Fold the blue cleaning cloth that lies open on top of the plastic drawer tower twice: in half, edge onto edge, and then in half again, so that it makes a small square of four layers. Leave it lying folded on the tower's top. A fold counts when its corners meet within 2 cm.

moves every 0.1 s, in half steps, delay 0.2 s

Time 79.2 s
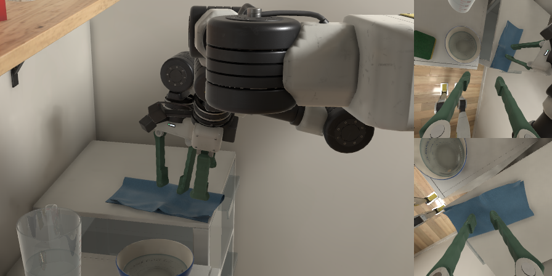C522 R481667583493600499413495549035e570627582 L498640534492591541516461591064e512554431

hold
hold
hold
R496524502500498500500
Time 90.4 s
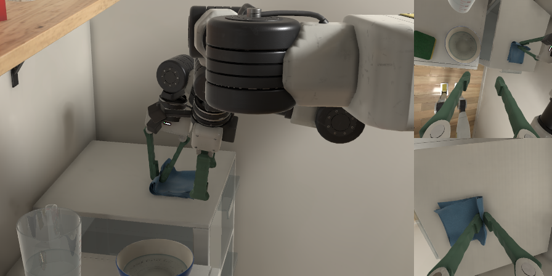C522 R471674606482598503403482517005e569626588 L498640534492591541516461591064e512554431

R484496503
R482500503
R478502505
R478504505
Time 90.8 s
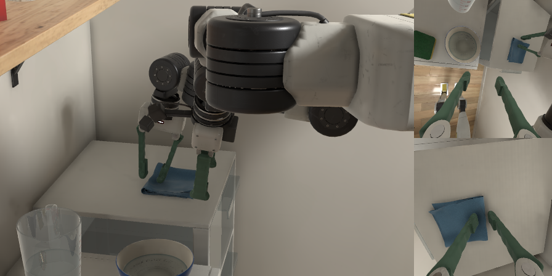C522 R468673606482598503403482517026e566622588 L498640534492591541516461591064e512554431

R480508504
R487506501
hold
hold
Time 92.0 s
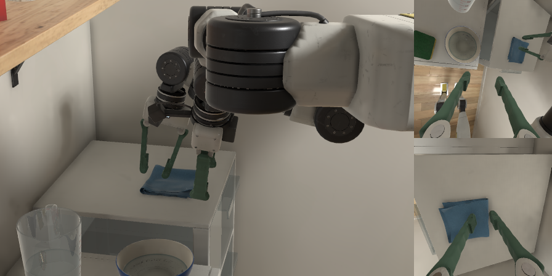C522 R472668602479598502402479506035e569625587 L498640534492591541516461591064e512554431

R567506453499472494500
R555510461499472494500
R540510472499474494500
R521508484498482494500
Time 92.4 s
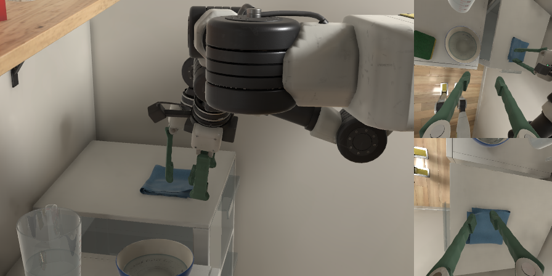C522 R487668592482598499403482485035e580634583 L498640534492591541516461591064e512554431

R507504495498494496500
hold
hold
R499516498502500490497
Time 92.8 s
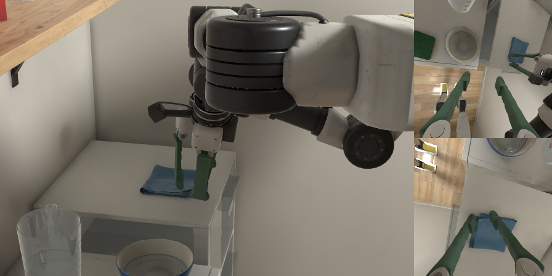C522 R491670589485599496404485475035e583637580 L498640534492591541516461591064e512554431

R499530498504502483500
R500530500502500484500
R500522500499500487500
R500516500
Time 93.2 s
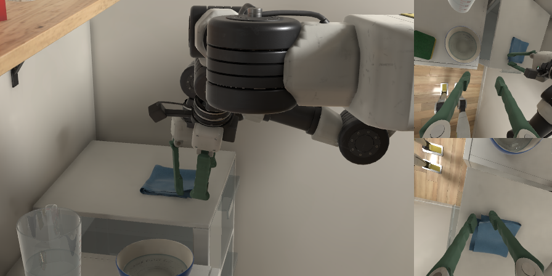C522 R491674589494600498403493476032e580635581 L498640534492591541516461591064e512554431

R500508500499500498496
R499508498500504500493
R495508498500508500492
R495508498500512500500
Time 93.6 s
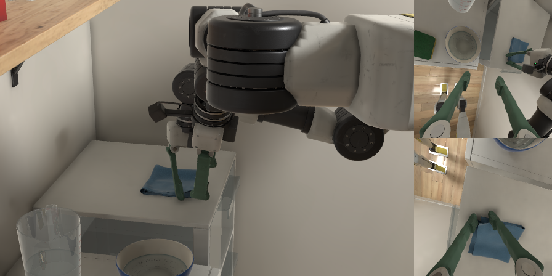C522 R491676589498600497403498476025e577633582 L499639534492591541516461591064e512554431

R494506496500514500497
R496506495500516500500
R496506495498518501500
R497506497
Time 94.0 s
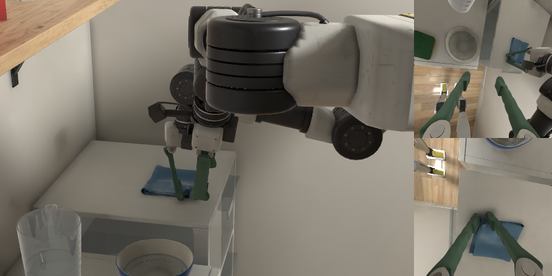C522 R489676588498600498401498485016e577632582 L498640534492591541516461591064e512554431

R497506499500504500500
hold
R500506500
hold
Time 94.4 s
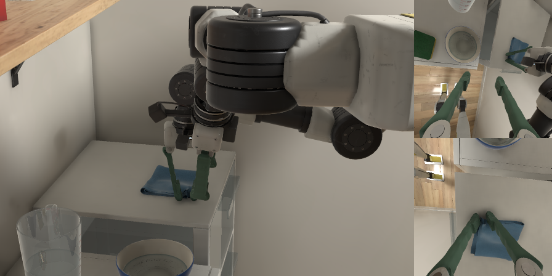C522 R489676588498600498400497492016e576632582 L498640534492591541516461591064e512554431

hold
R500498500
R500488500500500504506
R500478500500500511500
R502470499502500514509e519512509
R501468497501500517500
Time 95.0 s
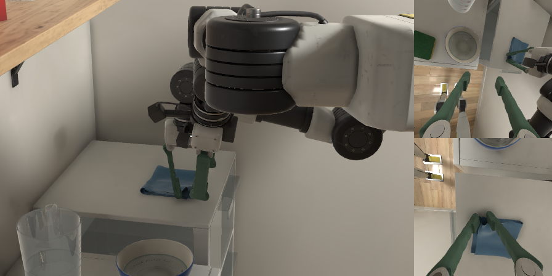C522 R488674588495600498400495493022e577632582 L498640534492591541516461591064e512554431

R499472498500500515500
R500486500500500509500
R498494501
hold
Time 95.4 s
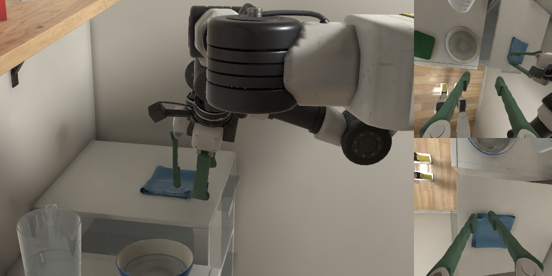C522 R489668587483599499402483493027e582635583 L498639534492591541516461591064e512554431

hold
R502500506507486501505
R502498510514472503510
R503500512517468504500
R501500513518468505510
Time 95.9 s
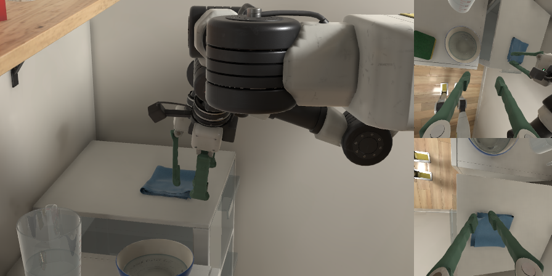C522 R489668588483598500402483488027e582636583 L498640534492591541516461591064e512554431

R502500514518468505500
R502500514517470504503
R503502512517470504500
R503502512517468504500
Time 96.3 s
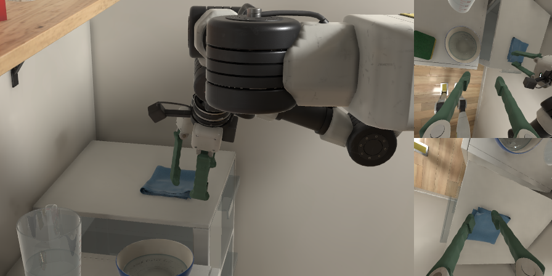C522 R489667591478597509409483462042e586638587 L498640534492591541516461591064e512554431

R501504513517468504500
R500504511518468505500
R503506512517468504500
R502504510517468504500
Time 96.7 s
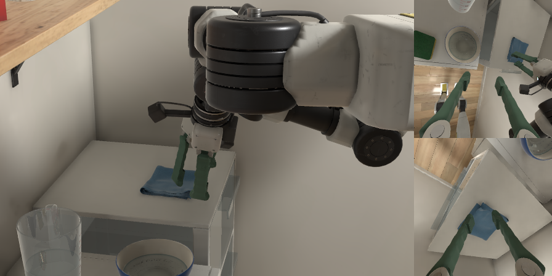C522 R489668594473595516422487439046e590639590 L498640534492591541516461591064e512554431

R500504509517468504500
R501504506517470504500
R499502503510482502500
R501502502
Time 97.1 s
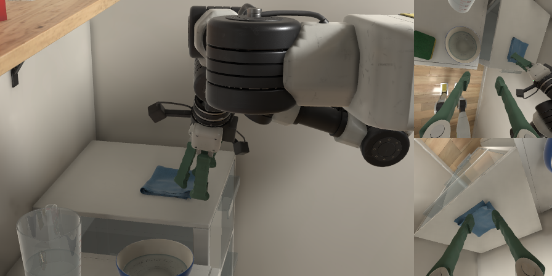C522 R490669596465591521439495421046e595641595 L498640534492591541516461591064e512554431

hold
hold
R499514498
R498526501
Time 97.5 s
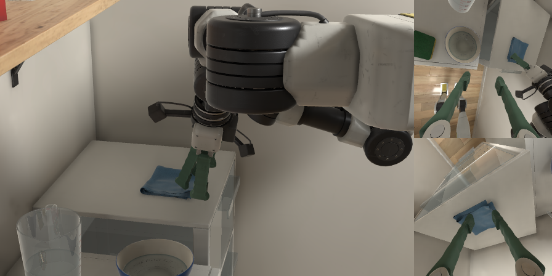C522 R490669596463590522446498416046e596642596 L498640534492591541516461591064e512554431

R500526500
R500518500501500502500
R500514500
R500508500500500500492
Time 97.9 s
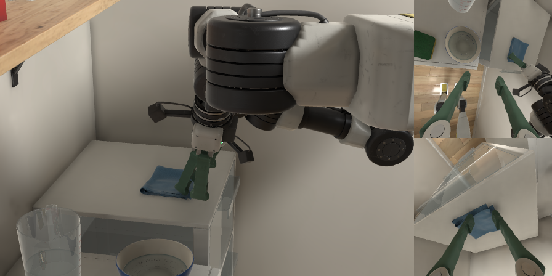C522 R490674596463590522446498416046e598642597 L498640534492591541516461591064e512554431

R499508498
R497508497
R497506497500498500500
R497506497498496501490
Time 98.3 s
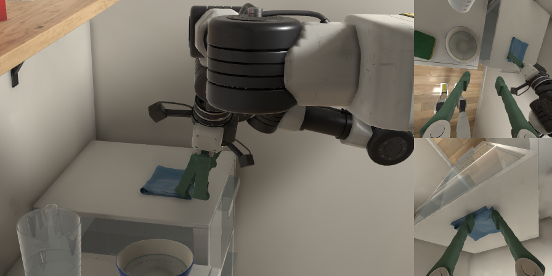C522 R490675596462590522446498416043e598642598 L498639534492591541516461591064e512554431

R496506495498496501490
R496506495
hold
hold
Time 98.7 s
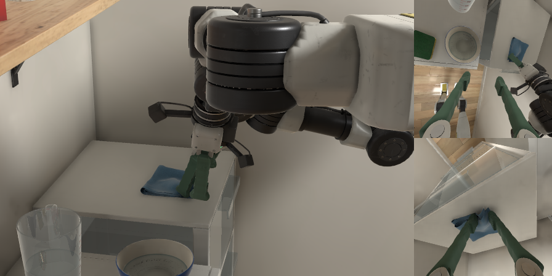C522 R489675595462590521448498415028e598642597 L498640534492591541516461591064e512554431

hold
R501504502500500500508
R503504503500502500515
R503504503
R504502505499502498516
R505502507499504498500
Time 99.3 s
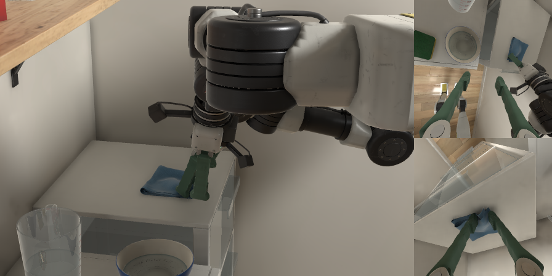C522 R489675595462590522447498415030e598642597 L498640534492591541516461591064e512554431

R502496504
R501486502
R501476502
R504472498
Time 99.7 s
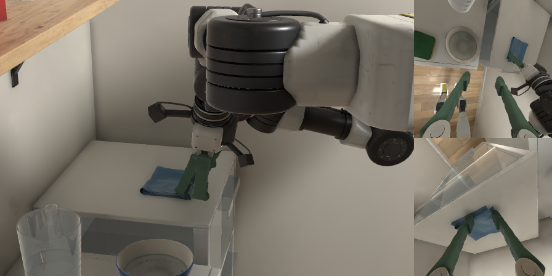C522 R490674596463590522446498416046e597642597 L498640534492591541516461591064e512554431

R505472496
R505484496
hold
hold
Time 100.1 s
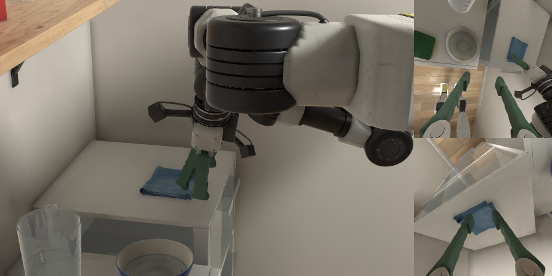C522 R490669596462590522446498416046e597642596 L498639534492591541516461591064e512554431

hold
R497504493504490500483
R495506483511480500475
R494508481513478499500
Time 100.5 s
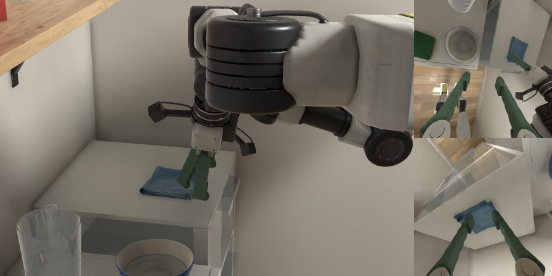C522 R490668595462590522447498415046e596642596 L498640534492591541516461591064e512554431

R493510483511478500500
R494512487511478500500
R498510490509480500500
R498504496504488500500
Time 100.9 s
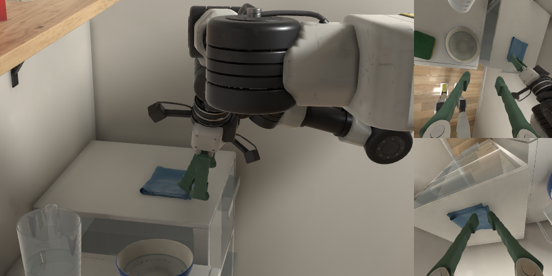C522 R489670591459588524462507408021e597641598 L498640534492591541516461591064e512554431

hold
hold
hold
R500510500
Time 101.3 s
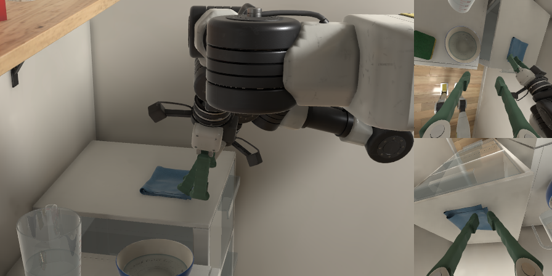C522 R489671591457587523469510406021e597641600 L498640534492591541516461591064e512554431

R497518499
R498520501
R500514500
R500510500
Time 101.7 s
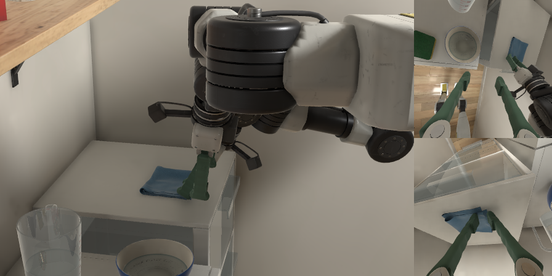C522 R488673590457587523468510406021e598641600 L498640534492591541516461591064e512554431

R500504500500500500490
R502504504500500500490
R503504507500500500490
R501502508500500500496
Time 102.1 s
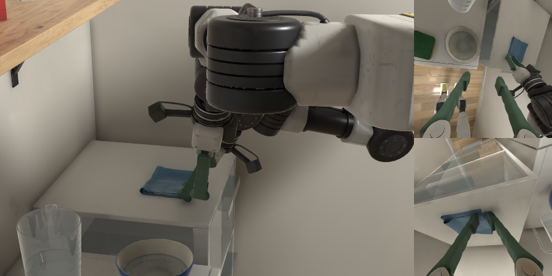C522 R488675590457587523469510406017e598641601 L498639534492591541516461591064e512554431

R501502508500500500495
R501502508
R503502507
R502500506
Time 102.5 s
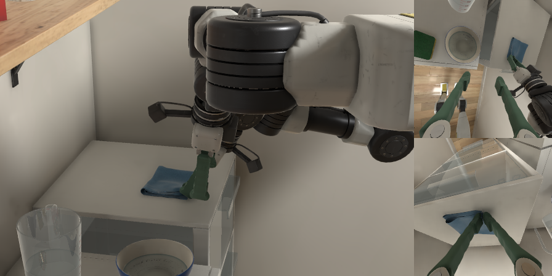C522 R489675592457587523469510406003e599641601 L498640534492591541516461591064e512554431

hold
hold
R500500500
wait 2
R498492501
R494482501
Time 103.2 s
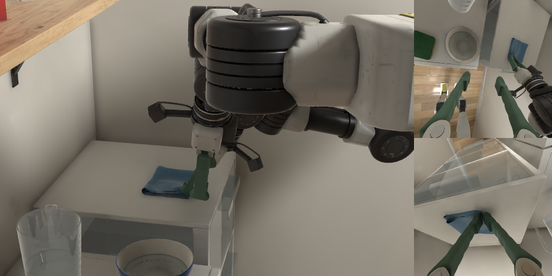C522 R489675593457587523469510406003e600642601 L498640534492591541516461591064e512554431

R489474500
R486468502
R484468503
R486474502
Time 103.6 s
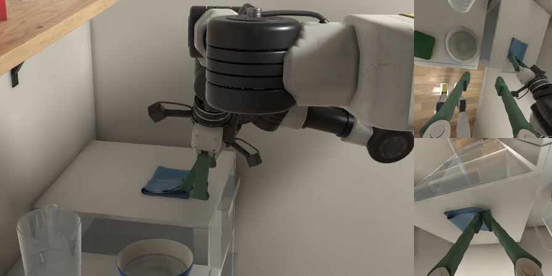C522 R488672593457587523469510406003e598641600 L498640534492591541516461591064e512554431

R492484501
hold
hold
hold
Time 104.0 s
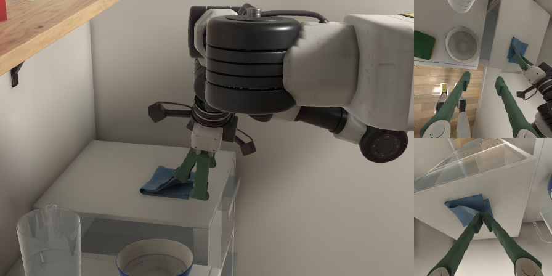C522 R485666594457587523469510406003e594640598 L498640534492591541516461591064e512554431

hold
R488484503 L492520532507498501485e500532515
R475466507 L485540565514494503470e503582527
R465458511 L482550575517494504500e509606531
R459458511 L480548574518494505460e513590529
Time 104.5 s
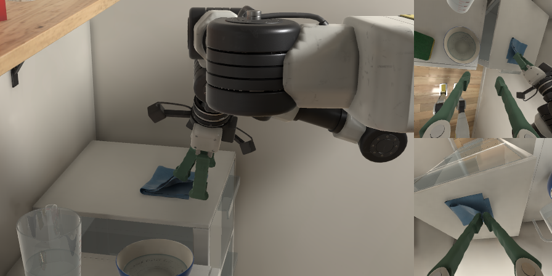C522 R485664594457587523469510406003e593640598 L498641537491590543516459590064e512557432

R455462513 L481544576518492505463e514566531
R455468513 L483544577519492505468e515554535
R454476514 L483542577519492505500e516552537
R452482514 L481542578518492505500e519552540
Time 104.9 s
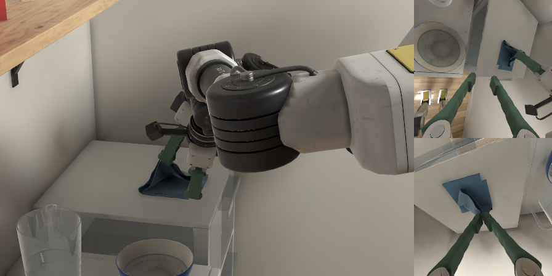C522 R476656596457587523469510406003e583635595 L494652554487584553512448585030e515575440

R455492511 L481544578518492505500e522552545
R458492509 L480538580520492506500e525546548
R468496507 L482536580520492506500
R477498508 L484532579519492505500
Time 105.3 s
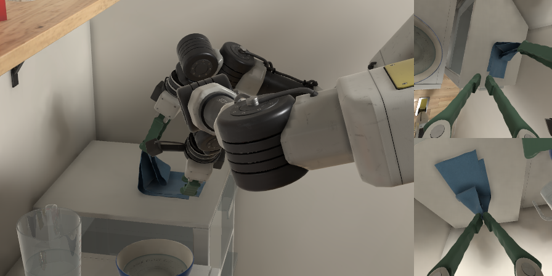C522 R465652599457587523468510406003e574628595 L490661571482576562510438578012e519586450

R486500504 L487526566518492505500
L488516549518494505500
L493508525512496503500
hold
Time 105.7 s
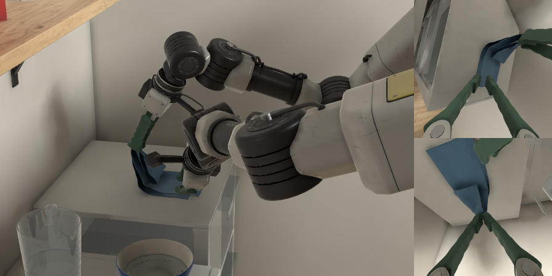C522 R460651601457587523468510406003e570624596 L487668588477566571508428569012e526595462

L497500499501498502500
hold
hold
hold
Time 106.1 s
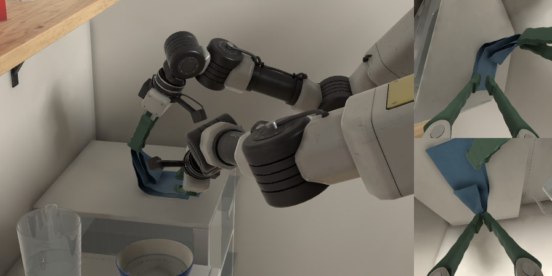C522 R460651600457587523469510406003e570624596 L486669591474562574507425566012e528598464

hold
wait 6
L501512502
L501522502
L503522501
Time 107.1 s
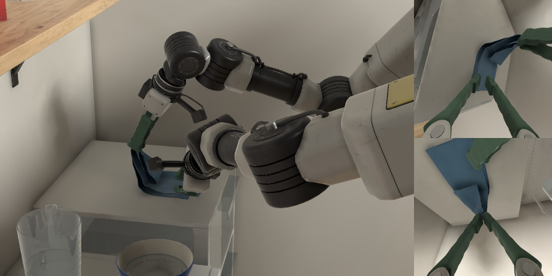C522 R460651601457587523469510406003e570625596 L486669591474562574507425566012e528598464

L502514499e502502504
R496500502 L500508500
R491502504
R483504505
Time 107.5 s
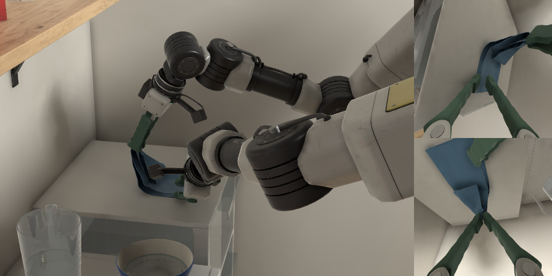C522 R460651601457587523469510406003e570625596 L486673591474562574507425566012e529600465

R479504507
R477504508
R481504506
R486500504
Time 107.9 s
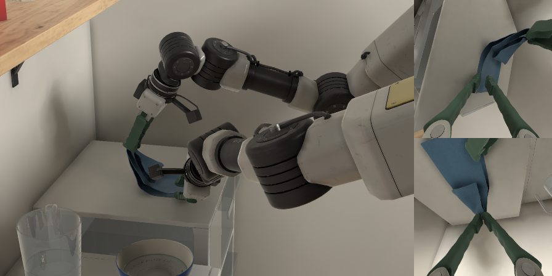C522 R457652602457587523469510406003e568622597 L486673591474562574507425566012e529599465

hold
hold
hold
hold
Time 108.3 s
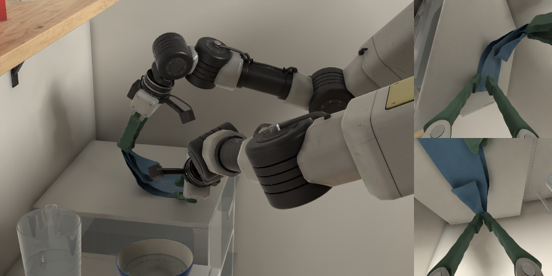C522 R454652602457587523469510406003e566620597 L486673591474562574507425566012e529599465

hold
hold
hold
hold
hold
hold
hold
hold
hold
hold
hold
hold
hold
hold
R500502500
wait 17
R493500503
R485500506
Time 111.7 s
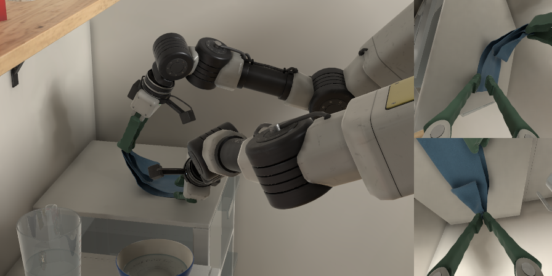C522 R454652602457587523469510406003e566620597 L486673591474562574507425566012e529599465

R483500507
R485500505e491490493
R491500504
hold
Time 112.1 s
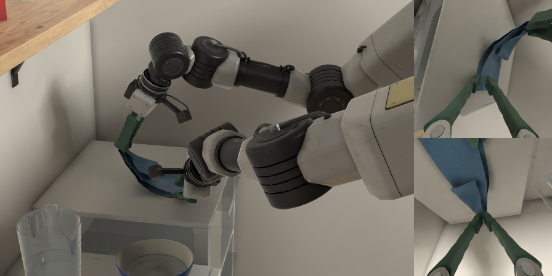C522 R451652603457587523469510406003e564618597 L486673591474562574507425566012e529599465

hold
hold
R517498493499490494500
R534494488498478486500
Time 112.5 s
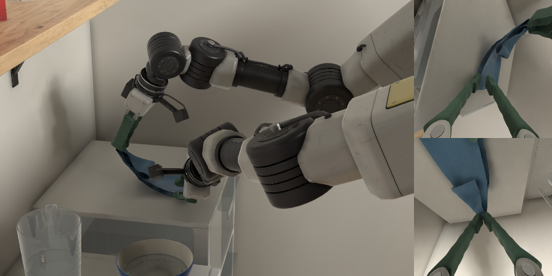C522 R450652604457587523469510406003e564618596 L486673591474562574507425566012e529599465

R545494487499476483500
R547494488500476485500
R547498488499476483500e500508470
R542500491502478484500e494500470
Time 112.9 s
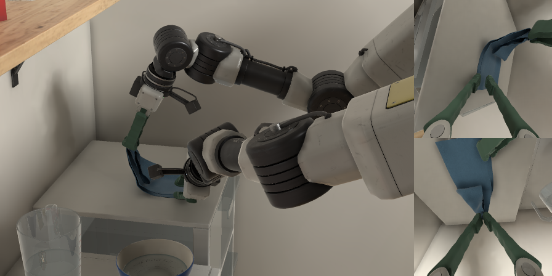C522 R458651601462591517484511402002e565620593 L486673591474562574507425566012e529599465

R524502494502486488500
R508502499
R501500502499500498500
R500500500
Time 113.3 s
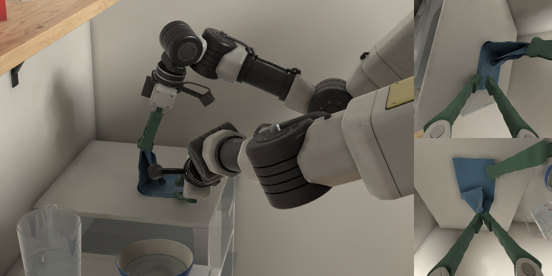C522 R465651600468594513498513401002e566622587 L486673591474562574507425566012e529599465

hold
hold
hold
hold
hold
